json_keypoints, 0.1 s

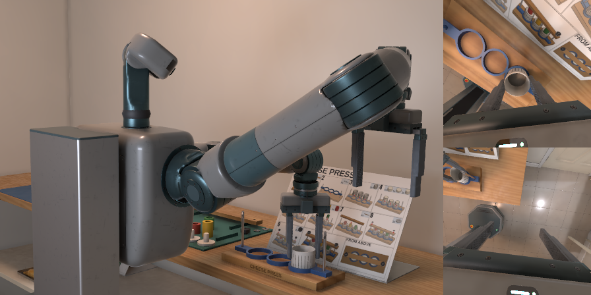R 352 -482 330, 0 0 -100, 0 -100 0, 128. L 511 -144 69, 0 0 -100, 72 -69 0, 64. Base. Camera -814 -1181 592, 69 71 -14, 72 -70 1
{"right": {"points": [352.1, -482.6, 450.1, 351.9, -408.4, 330.2, 351.9, -556.3, 329.9]}, "left": {"points": [510.7, -144.3, 188.6, 540.9, -172.8, 68.4, 480.3, -114.9, 68.7]}, "base": [0.0, 0.0, 0.000]}

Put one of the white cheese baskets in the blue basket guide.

{"right": {"points": [352.0, -482.3, 450.1, 351.9, -408.2, 330.2, 351.9, -556.2, 330.0]}, "left": {"points": [510.9, -144.9, 185.7, 538.3, -170.8, 65.6, 483.3, -118.3, 65.8]}, "base": [-0.1, -0.1, 0.000]}
